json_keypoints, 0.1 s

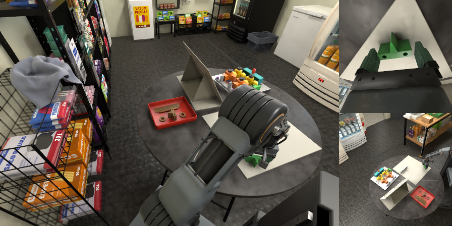R -89 -444 43, 0 0 -100, 93 37 0, 85. Base. Head -54 43. Camera -12 99 673, 43 -60 -68, -81 -58 0
{"arm": {"points": [-89.7, -443.3, 163.5, -138.1, -463.0, 43.4, -40.8, -424.6, 43.5]}, "base": [0.0, 0.0, 0.000], "head": [-0.951, 0.750]}

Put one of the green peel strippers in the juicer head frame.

{"arm": {"points": [-89.7, -443.4, 163.3, -136.2, -462.3, 43.3, -42.7, -425.4, 43.3]}, "head": [-0.949, 0.750]}
